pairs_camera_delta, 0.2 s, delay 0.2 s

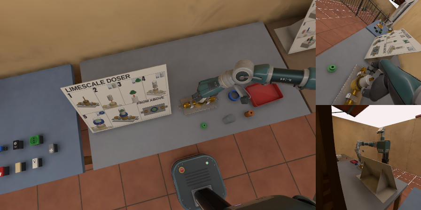R 217 -34 766, 0 27 96, -97 23 -7, 40, tips 15 19 124, 24 74 125, 6 74 125, -10 41 61, -22 40 55. Base. Camera 832, -1 -27 -96

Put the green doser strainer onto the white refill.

position x=+1 y=-8 z=-27 rotation rx=+0.0 ry=+0.3 rz=-0.6 grip=+1 thumb thumb_x=+0 thumb_y=-1 thumb_z=+0 index index_x=+0 index_y=-1 index_z=+0 middle middle_x=+0 middle_y=+0 middle_z=+0 ring ring_x=+0 ring_y=+0 ring_z=+5 little little_x=+0 little_y=-1 little_z=+5 | base forward=+0 left=+0 turn_left=+0.0
